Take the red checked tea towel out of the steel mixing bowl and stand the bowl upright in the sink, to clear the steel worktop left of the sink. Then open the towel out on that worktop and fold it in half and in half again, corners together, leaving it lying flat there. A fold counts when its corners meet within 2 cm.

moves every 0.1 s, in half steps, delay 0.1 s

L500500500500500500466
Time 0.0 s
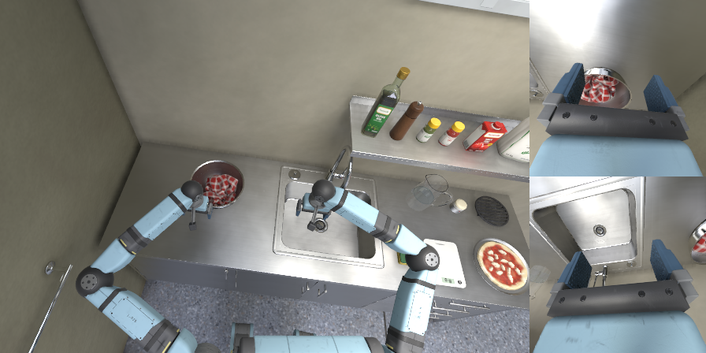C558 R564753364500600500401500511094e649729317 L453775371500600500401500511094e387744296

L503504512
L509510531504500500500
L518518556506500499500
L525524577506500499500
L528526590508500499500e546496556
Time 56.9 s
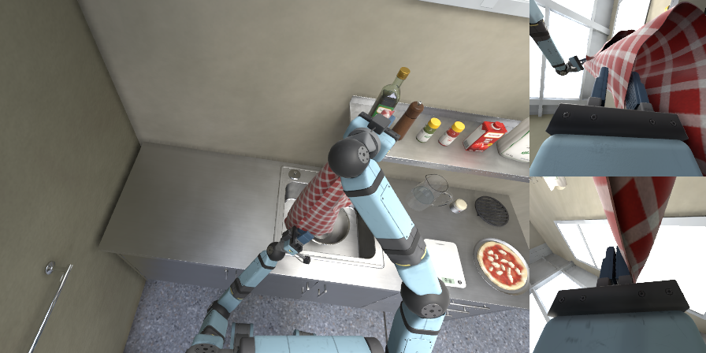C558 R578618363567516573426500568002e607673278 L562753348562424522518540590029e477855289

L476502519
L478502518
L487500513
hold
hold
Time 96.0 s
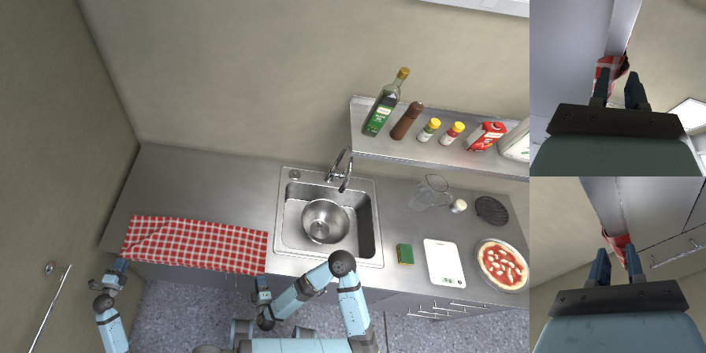C558 R521836323486521597486596477026e590759318 L370835338512514598491402515026e404869210

R496492516 L498502514
R499490510 L499498512
R499486506 L499496512
R500482504 L501496512
R500482504 L501496510
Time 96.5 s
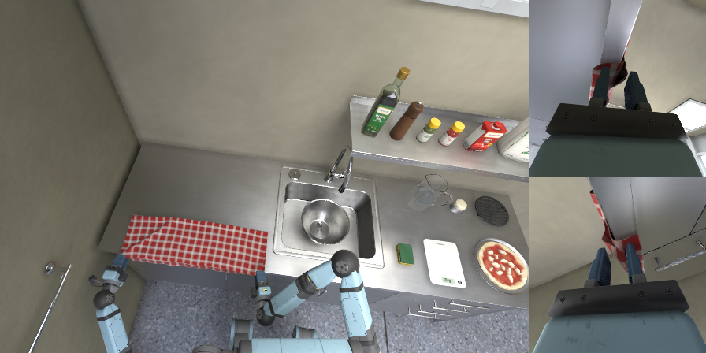C558 R520833327486521597486596477026e592756318 L369834342512514598491402515026e402868213

R499484506e510496499 L501494508
R499490508 L501494506
R501494510 L501494506
L500494504
R500500502
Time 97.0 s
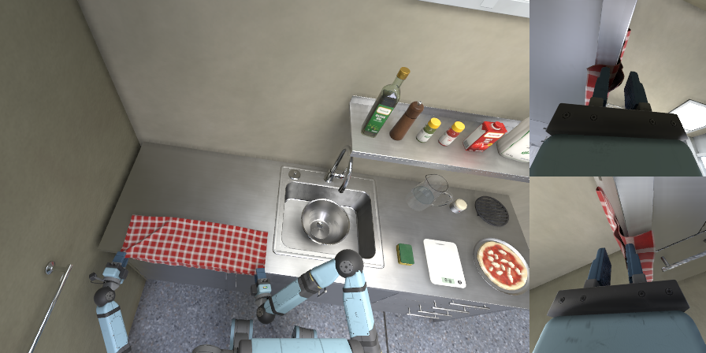C558 R520829329485521597486596477026e595754317 L369833344512514598491402515026e401867215

hold
R500500502502500500474 L500502500500500500474
hold
R500502502500500500500
hold
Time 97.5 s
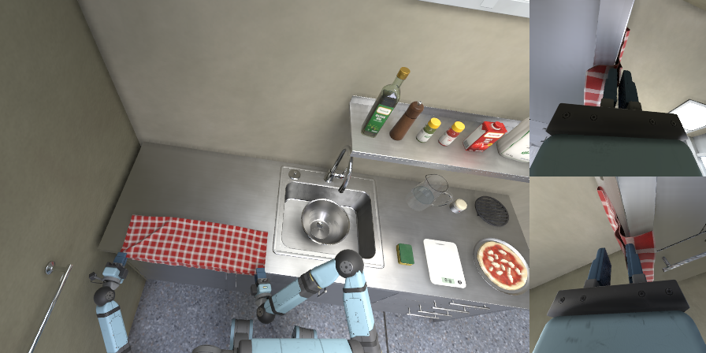C558 R520829329486521597486596477023e595754317 L369833344512514598491402515002e401867215

hold
hold
hold
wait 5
R502484514498500502500 L500484514498498498500
R507468529498502504500 L501464528497498494500
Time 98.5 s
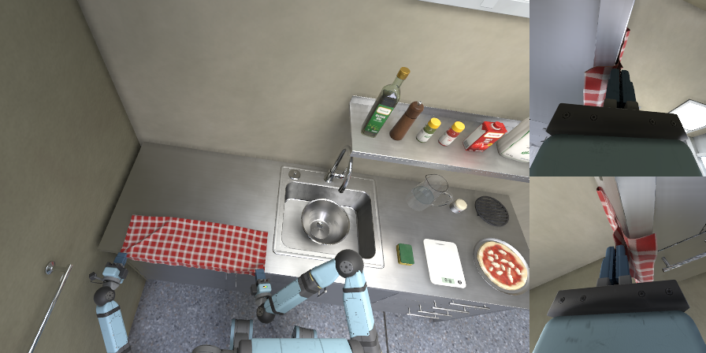C558 R520829329485521597486596477002e595754317 L369832345511514598491402515002e401867215

R512454540497502506500 L504448539497498492500
R513446546495502508500 L503440547497496492500
R512440552493502509500e565476495 L502436551495496489500e449444543
R514438556493504509500e565482495 L504434553493496487500
R514438558495504511500 L506434557495494487500
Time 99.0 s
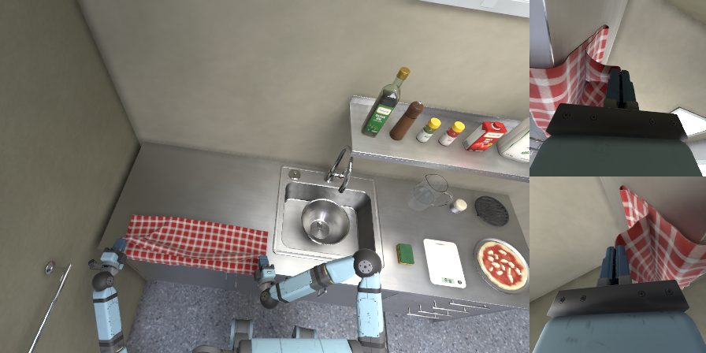C558 R523813343487525596478593472002e611746316 L370815358510518598480404519002e387853227

R512438558494504513500 L505434561496494485500
R512438558492506513500 L503434563494494485500
R511436560492506513500 L505434563494492485500
R511438562492506513500 L505436563496492483500
R509440561490506515500 L505436565496492483500
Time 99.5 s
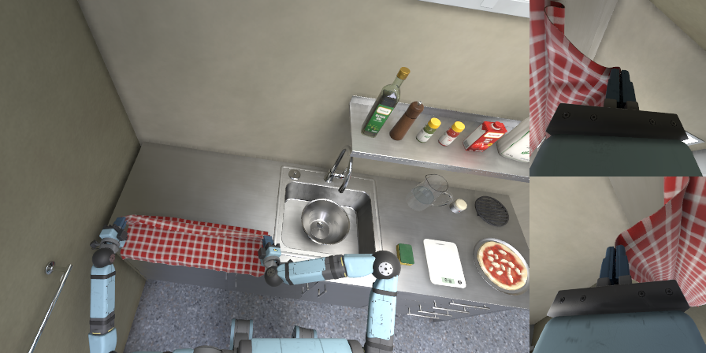C558 R527796360488530595465588467002e624742313 L371797376507521597465409522002e376834243

R509444561492506513500 L505440565494494485500
R511448560495506511500 L507446565494494485500
R510458557495506509500 L505454561495494487500
R508464557495504509500 L505464559495494491500
R508470557497504508500 L505470559495494493500
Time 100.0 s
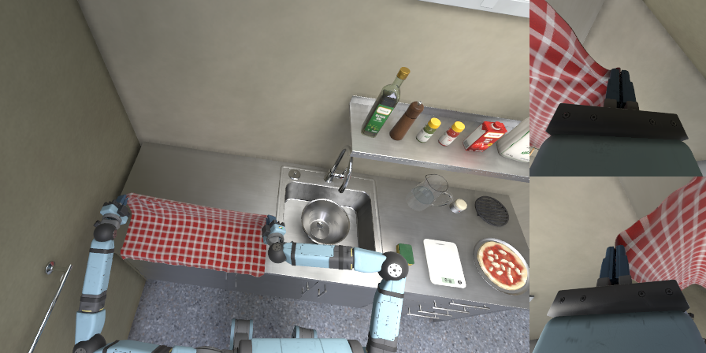C558 R529784375490535593455582464002e628742312 L373784392504525597454415524002e370810252

R510474557497504508500 L507474559495494493500
R508476557497504506500e501516508 L507476559495496493500e517380542
R508478555497504506500 L505478559495496493500
R505482549497504506500 L504484553495496493500
R506484539499502506500 L503484543497496494500
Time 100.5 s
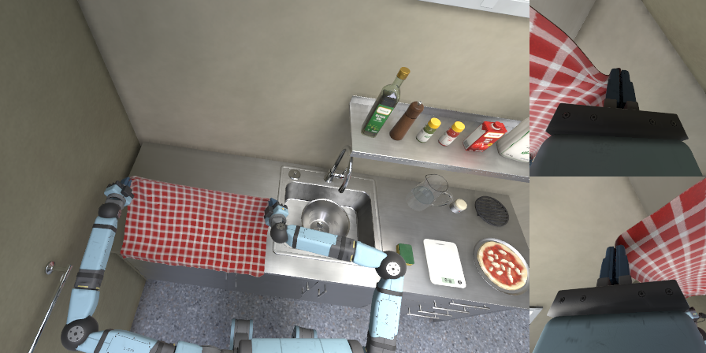C558 R531777391491537592449578463002e628745314 L375777408502530595448419527002e373776263

R504492521 L502490522
R501498506
L496502500
hold
L500500500
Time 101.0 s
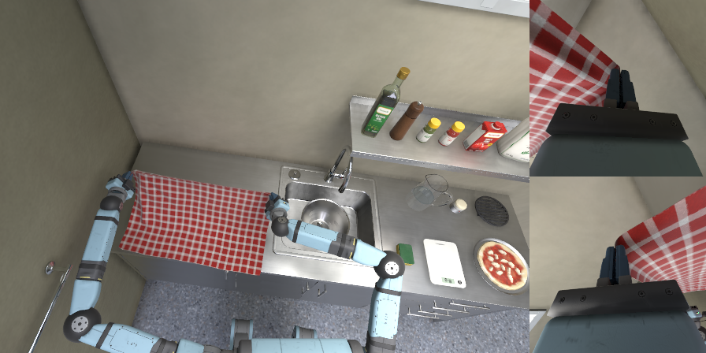C558 R531775395490537592447577464002e628746315 L375775413501531595446420527002e376769269

L500500500
hold
hold
hold
hold
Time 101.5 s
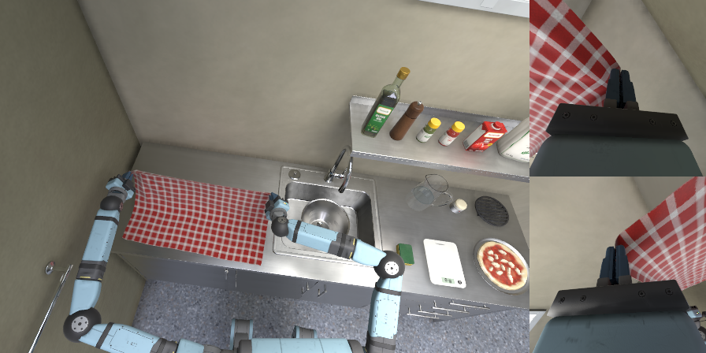C558 R531775395490537592447577464002e628746315 L375775412501531595446420527002e376769269

hold
hold
hold
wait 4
R510488503498502500500 L509484493498498500500
R517478506496502500500 L518472486494500499500
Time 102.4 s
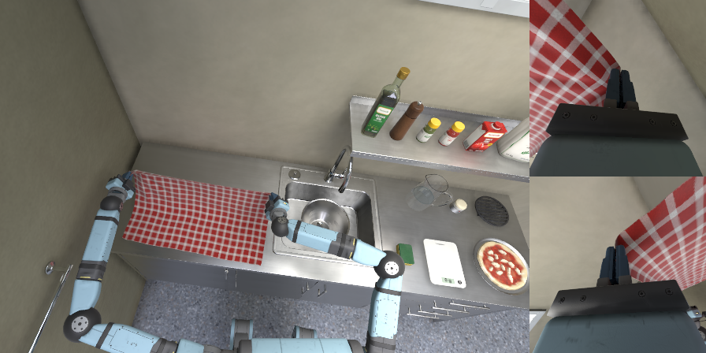C558 R531775395490537592447577464002e628746315 L375775412501531595446420527002e376769269

R522480504492500499500 L520474482490502503500
R518490504490500499500 L516492486487504507500
R510506501488500497500 L507516493485506506500
R502522496487498494500 L498534496481506508500
R497534492485498494500 L494540497481506510500
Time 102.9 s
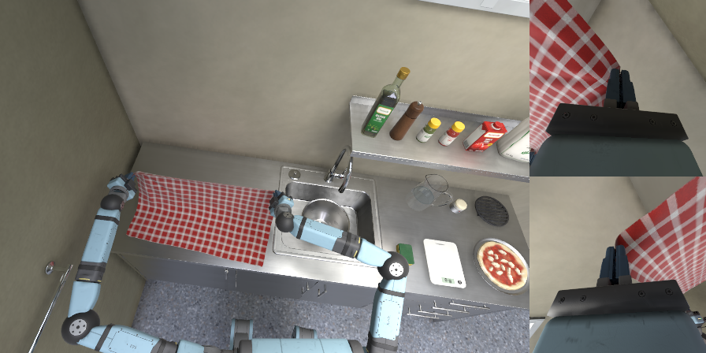C558 R535773396492545589449575457002e630745314 L379773409503542591450422537002e377766268

R497542490483500494500 L496540498481508510500
R495544489483500494500 L494540497481508510500
R493544489483500494500 L494540497481508510500
R495542489483498494500 L494540495481508510500
R495540489485498494500 L494538495481506510500
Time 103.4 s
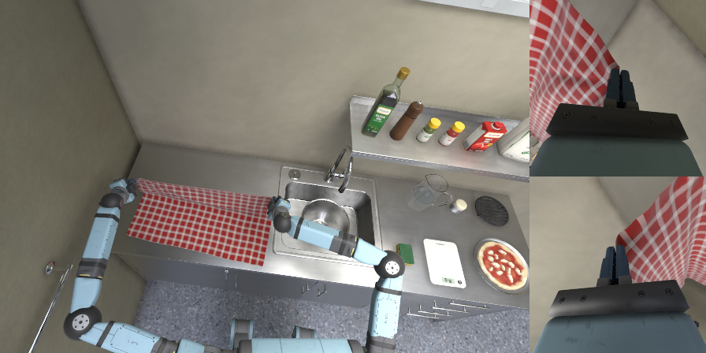C558 R534783393494558581453570446002e628748315 L378783408504556583460425553002e378766270

R495534489486500496500 L496532498485506508500
R497528492488500497500 L496526498487506509500
R498514496 L498516498
hold
R500500498
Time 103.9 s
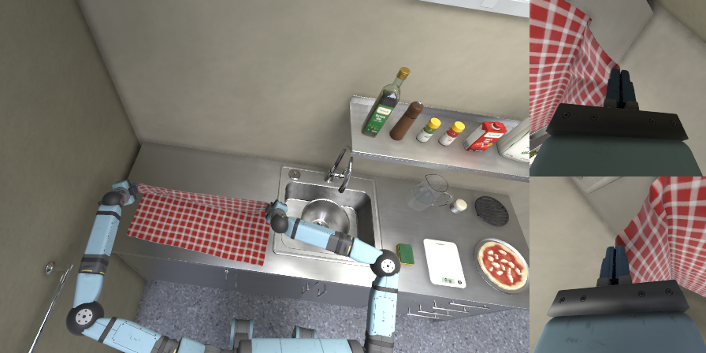C558 R533791391495567574456565438002e627750317 L377791407504567574469430564002e379765273

hold
hold
hold
hold
hold
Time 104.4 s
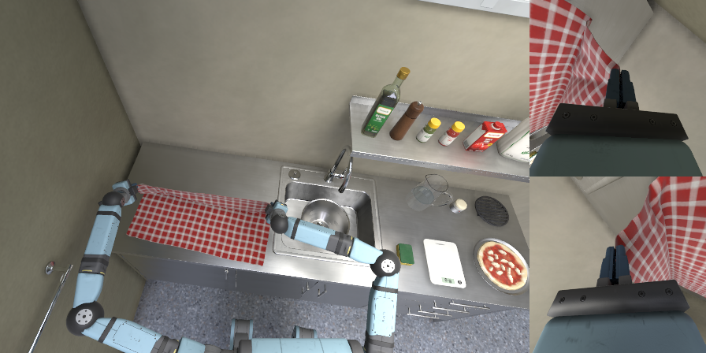C558 R533791391495567574456566438002e627750317 L377791407504567575469430564002e379765273

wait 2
R496500481498500498500 L495500489498504502500
R492500461 L493502477496508504500
R488498448498498498500 L489508469494510503500
R488502444 L491516469494510503500
R490510445496498498500 L493524471493508505500
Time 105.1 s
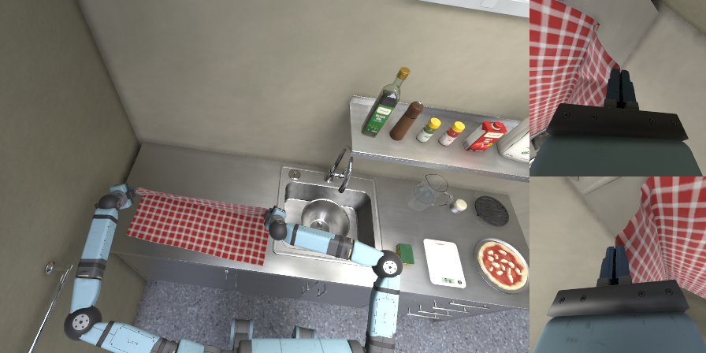C558 R531791382495567574458566437002e627748316 L375792402507569572474432568002e377767270

R490518447494498497500 L493528471493506505500
R489530452492498497500 L493532471494506503500
R491542459491496495500 L493536473492504503500
R492548463489496493500 L495538475494504503500
R494546463489496495500 L495536473494504503500
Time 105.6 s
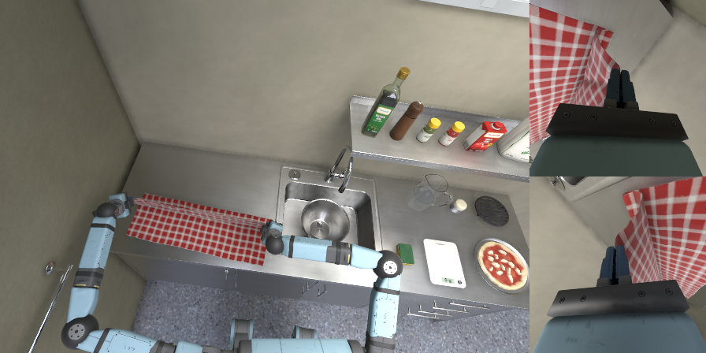C558 R528800368496573568462563432002e626748316 L373802394507574567481435574002e373777263

R494540465491496495500 L495530475494504503500
R495532473492498495500 L496524481494504503500
R498520484 L499514490
hold
R500500500
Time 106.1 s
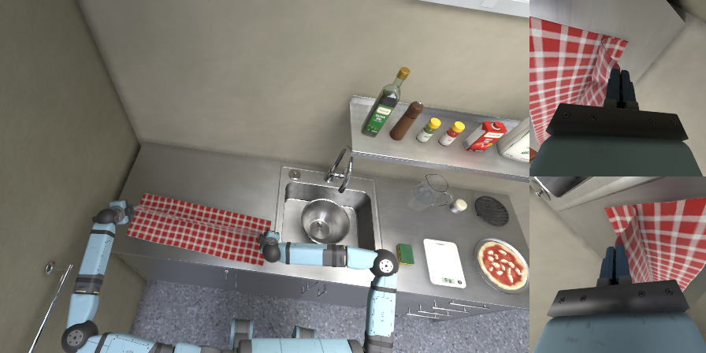C558 R527808362498576565465560428002e625750317 L373808389508577564484438577002e372782260

R500500500498498500500
R500500500
R500500500500500500500
hold
hold
hold
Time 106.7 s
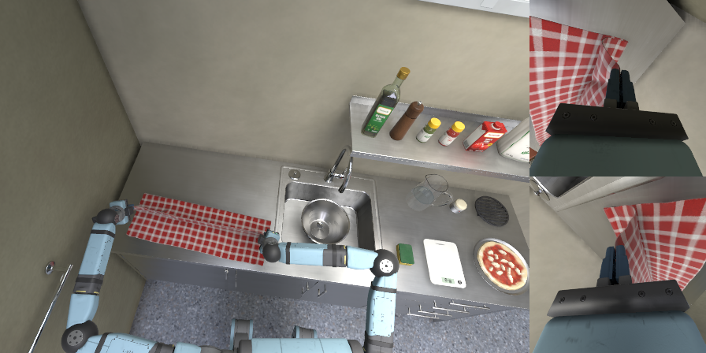C558 R527808362497577564466560427002e625750317 L373807389508577564484438577002e372782260

hold
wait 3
R497512490 L497514490500498498500
R496528479 L494528479500494496500
R493536473 L493538473499490494500
R493538471 L495540473499490492500
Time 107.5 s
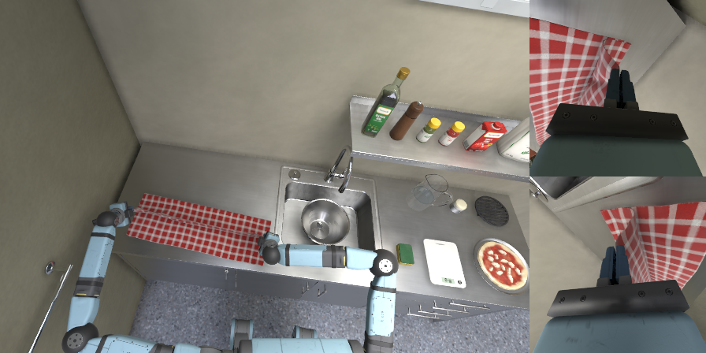C558 R526811359497576564466560428002e624751318 L372811386507576564480438576002e370791257

R493538469498502500500 L495538473499492492500
R493538471 L493538471499492494500
R493538471 L493538471499490494500
R493540469500500500500 L495540473499490492500
R493538469 L495538473499490492500
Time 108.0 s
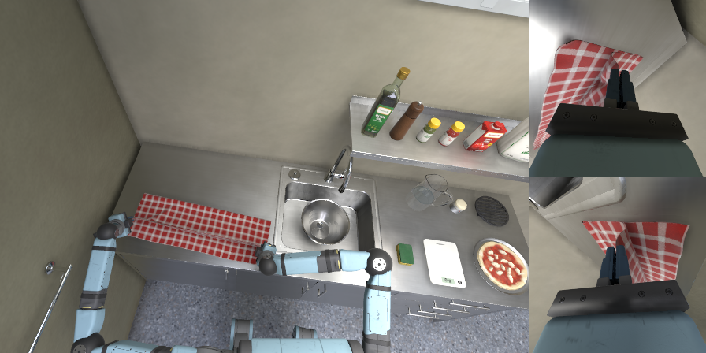C558 R525821351498577564465559427002e621754319 L371821379507576564470440574002e370809252

R493538471 L493538473499490494500
R495536473500502500500 L495536475499492494500
R495530477500502500517 L496530479499492494517
R498516486 L497516488
hold
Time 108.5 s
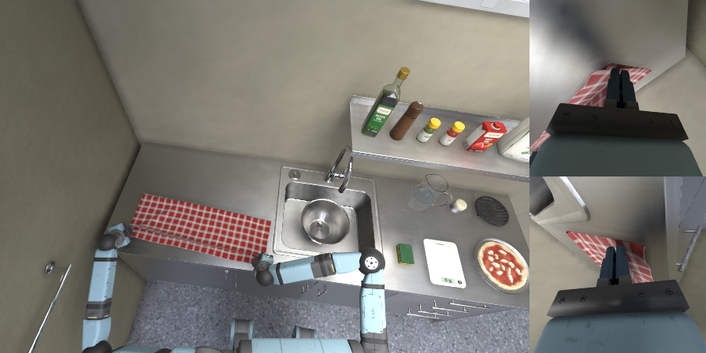C558 R523831343498576565464560428016e616757321 L369831372506576565460443571018e373824247

L500506500
hold
hold
R498504500 L500504498
R498502486504504502500 L497504488502496496500
R497500470506508505500 L493500475505492492500
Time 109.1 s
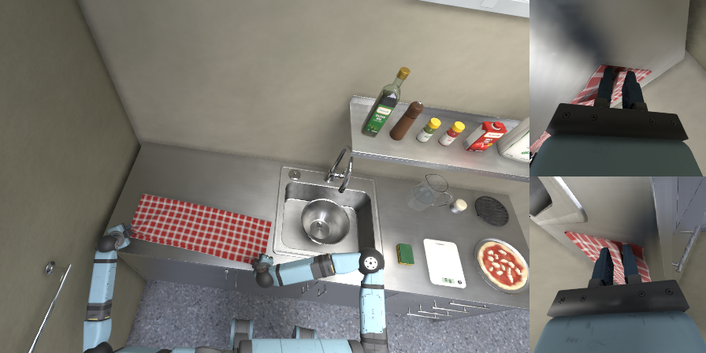C558 R523831342499576565464560429018e615757321 L369831371506576565460443571019e373827245

R499498460508510505500 L492498467507490493500
R498496462507512507500 L494492465507490493500e513536473
R501490474501514508500 L503474472499492490500
R504484484495518511500 L514454479491494489500
R505478492488522515500 L528440487487496488500
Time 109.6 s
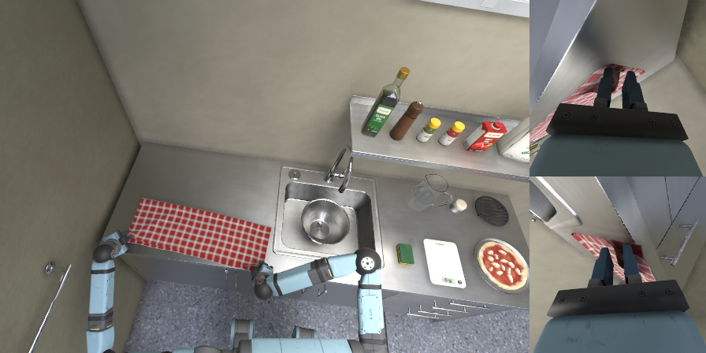C558 R523829334501574568452560436019e613756320 L369827363507574567449445566019e375832241

R504474496486526519527 L535438492485496488527
R502474496486526519500 L532448498485494488500
R502474496486526519500 L530462503489492489500
R502476500486528519500 L530472505491490489500
R500480502486528517500 L532476506491490489500
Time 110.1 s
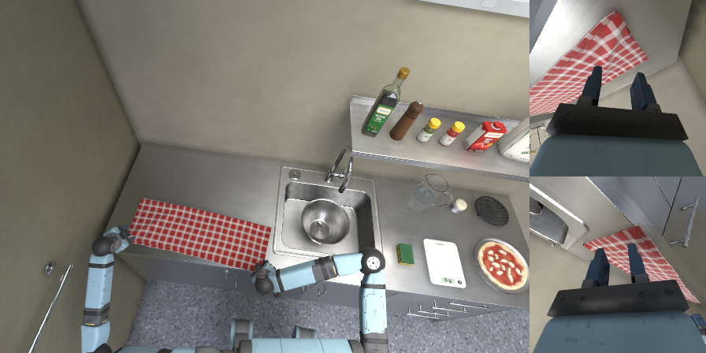C558 R524822332503582557428541444046e618758321 L377813362511580559439459568046e372821246

R497486506488528515500 L532478506491492489500
R497490510492530515500 L528482505493494491500
R497494512494532515500 L516490504
R495494511494532515500 L504496502498500498500
R495496511492530513500 L500500500
